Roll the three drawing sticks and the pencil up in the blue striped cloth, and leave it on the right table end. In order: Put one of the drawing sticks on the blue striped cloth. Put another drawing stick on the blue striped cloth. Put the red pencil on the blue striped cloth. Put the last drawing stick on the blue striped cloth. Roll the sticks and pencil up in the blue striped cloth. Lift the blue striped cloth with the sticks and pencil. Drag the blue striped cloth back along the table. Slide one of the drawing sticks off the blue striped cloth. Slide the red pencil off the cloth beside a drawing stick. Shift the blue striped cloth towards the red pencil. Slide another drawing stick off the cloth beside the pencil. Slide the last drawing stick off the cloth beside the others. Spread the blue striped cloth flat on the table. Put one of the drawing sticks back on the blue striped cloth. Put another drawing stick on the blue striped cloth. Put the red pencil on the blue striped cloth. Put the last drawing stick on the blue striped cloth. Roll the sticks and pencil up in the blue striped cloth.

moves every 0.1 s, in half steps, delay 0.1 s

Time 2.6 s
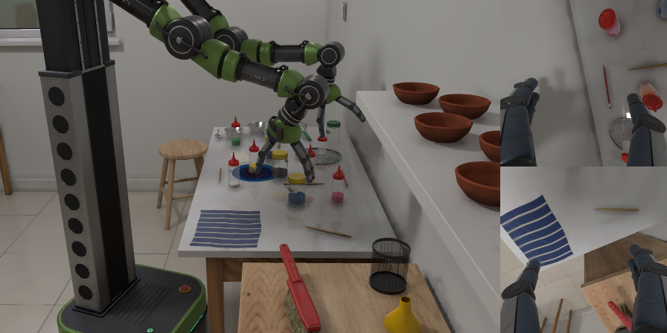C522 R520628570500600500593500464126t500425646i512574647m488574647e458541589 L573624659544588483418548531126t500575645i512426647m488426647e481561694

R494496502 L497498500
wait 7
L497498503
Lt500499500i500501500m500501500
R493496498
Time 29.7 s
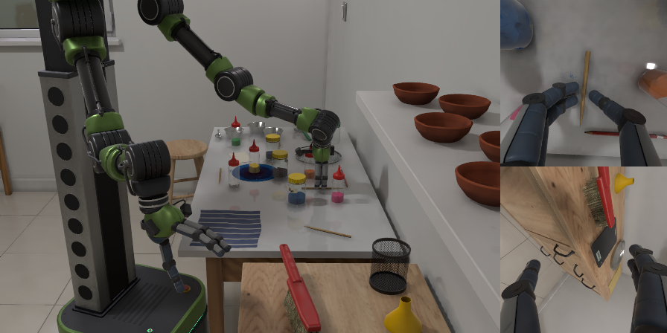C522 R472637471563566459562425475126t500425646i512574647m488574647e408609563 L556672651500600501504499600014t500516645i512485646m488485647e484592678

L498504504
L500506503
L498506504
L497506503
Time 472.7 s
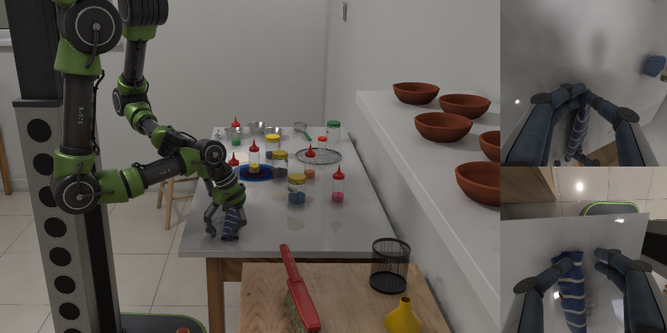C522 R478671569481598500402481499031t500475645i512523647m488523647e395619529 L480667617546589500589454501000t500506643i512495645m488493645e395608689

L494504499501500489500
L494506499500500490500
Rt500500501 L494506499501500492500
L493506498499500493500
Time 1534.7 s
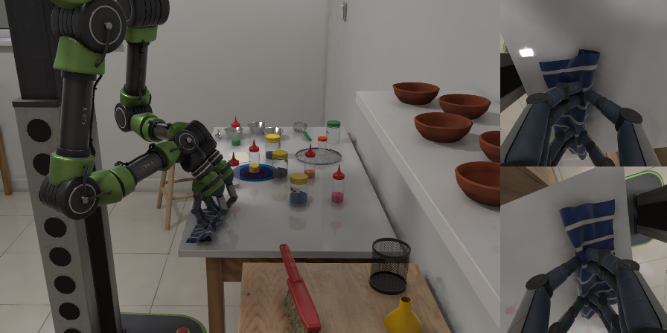C522 R469669580502600500403502523005t500489645i512510647m488512646e396618518 L475670601502600500597498477006t500512645i512488646m488489646e401616671

R499496498500500497500 L500496500501500494500
R499496498501500494500 L500496500
Ri500499500 L500496500501500494500
R500496500501500494500
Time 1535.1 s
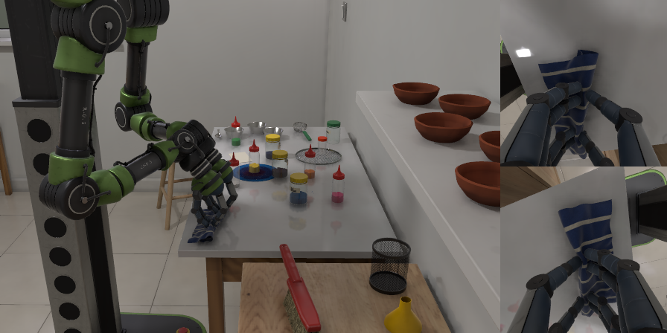C522 R469669580504600500403504523004t500489645i512510646m488511646e396618517 L475669601505600500597495477006t500512645i512489646m488489646e401616672

L500496500499500496500
R501496502499500496500
R501496502500500497500 L499496498499500496500
R501496502499500496500 L499496498
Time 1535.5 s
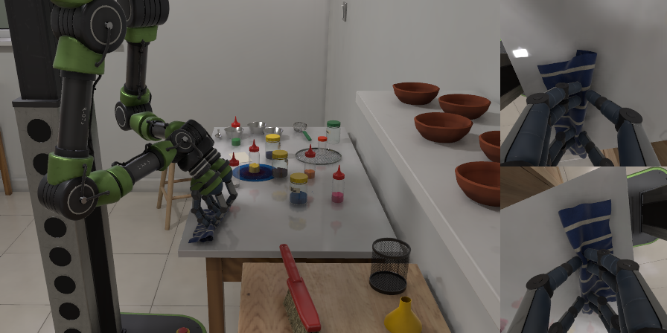C522 R469668580507600500403507523004t500489645i512510646m488511646e396617516 L476668601507600500597493477006t500512645i512489646m488489646e400616673

R502496499t500501500 L499496498501500494500
R500496500501500494500 L500496500
R500500500500500500500 L500500500500500500500t500498500i500503500m500502500
Rm500499500 Lt500496500i500505500m500504500
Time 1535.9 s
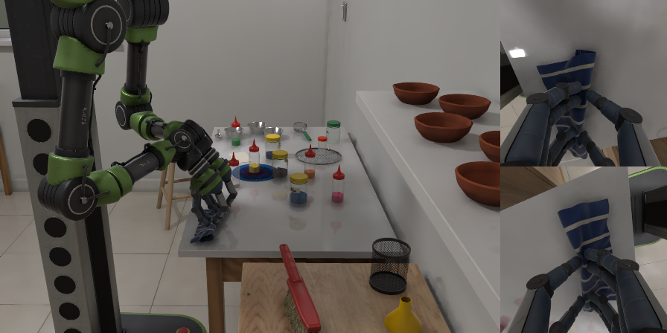C522 R470668580509600500403509523004t500490645i512509646m488511646e396617516 L476668601510600500597490477006t500512645i512489646m488489646e401616674

hold
Ri500499500 Lt500496500i500505500m500504500
Rt500501499 Lt500496500i500505500m500504500
Li500505500m500504500
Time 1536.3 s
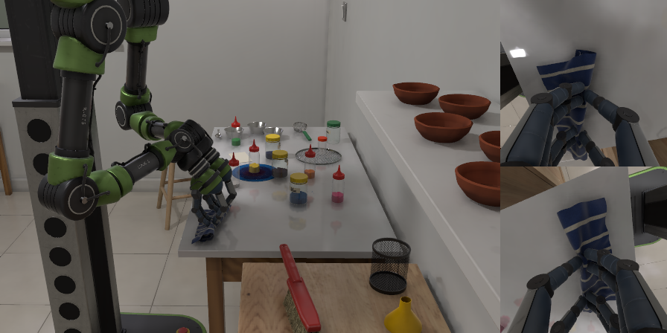C522 R470668580509600499403508523003t500490645i512509646m488510646e396617516 L476668601509600499597491477000t500508645i512493647m488493646e401616673

Lt500496501i500505500m500504501
Lt500496500m500505500
Lt500499499i500502499m500501499
Lt500497498i500505498m500503498
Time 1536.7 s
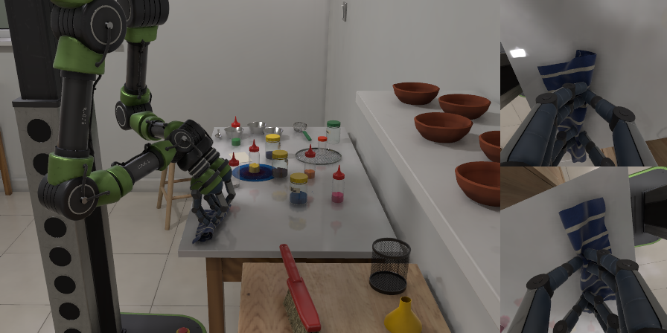C522 R470668580509600499403508523002t500490645i512509646m488510646e396617516 L476668601509600499597491477000t500505646i512496648m488496648e401616673

Lt500496498
Lt500496499m500503499
hold
hold
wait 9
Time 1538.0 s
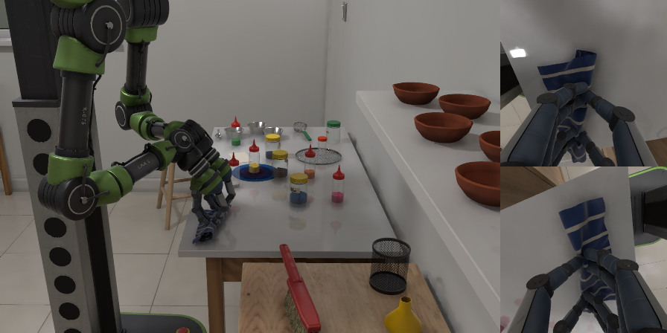C522 R470668580509600499403509523002t500490645i512509646m488510646e396617516 L476668601509600499597491477000t500505646i512497647m488496647e401616673

hold
Rt500502500i500498500m500498500 L498498501t500495498i500505498m500504499
R498500501i500498499 L500498503
R496500501 L501498504501500502500t500498499i500502499m500501499
Rt500502499i500498499 L502498506500500503500t500500499i500499499m500499499
Rm500499499 L502496509500500503500t500509499i500490499m500491499
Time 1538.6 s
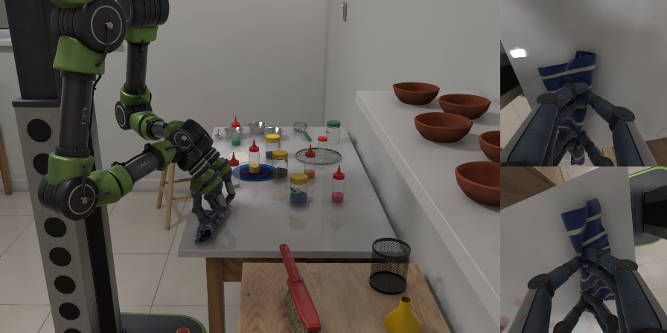C522 R470668580509600499403509523000t500492645i512508646m488509646e396617516 L476668602509600500597491477000t500505646i512497647m488497647e400616673

R496502498501500502500 L502496512500500503500t500502500i500496499m500497500
R494502499t500501500 L502496512501500504500t500509500i500490500m500490500
R494502499500500503500 L503496513501500504500t500504500i500495500m500496500
R496502501 L506496513501500504500t500510500i500490500m500490500
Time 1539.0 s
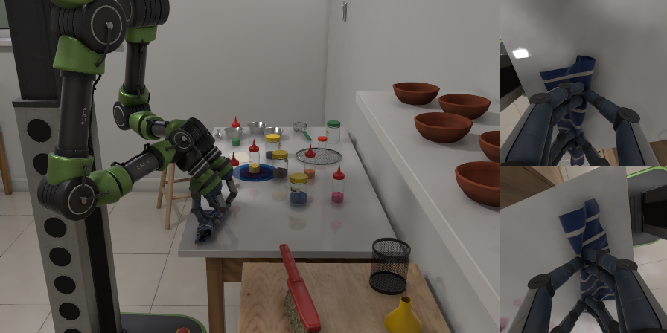C522 R469668580508600500403508523000t500492644i512507646m488508646e396617516 L476667603507600500597493477002t500510646i512491646m488491647e399615673

R497504500 L504498515501500504500t500503500i500496500m500497500
R496504501 L504500515501500504500t500509500i500491500m500491500
R496504501501500502500 L503500516501500504500t500504500i500496500m500496500
L504500517501500504500t500508500i500492500m500491500
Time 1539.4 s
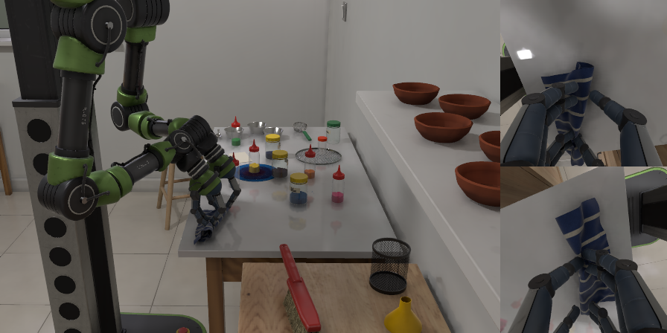C522 R468669580507600499403507523000t500492645i512507646m488508646e396617516 L477667606504600500597496477018t500518646i512483646m488483646e398616671

R496502501 L504500520499500506500t500503500i500496500m500496500
R496502501 L504504520t500506500i500494500m500494500
R494504502500500503500 L502506519500500503500m500496500
L503508516500500503500
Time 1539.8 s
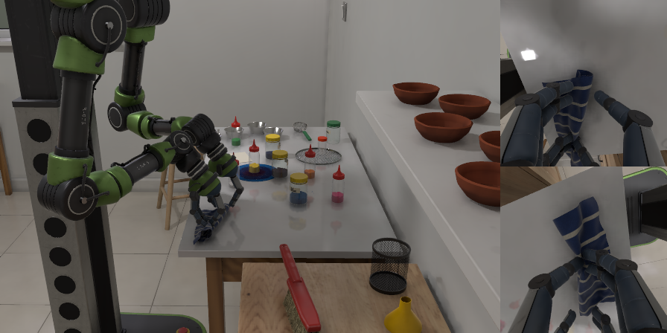C522 R468669580506600500403506523000t500492645i512507646m488508646e396617515 L478667609501600500597499477032t500525646i512476647m488476646e395615670

R496502501 L503508513500500503500
L503508510
L501506507501500502500
L501504504501500502500
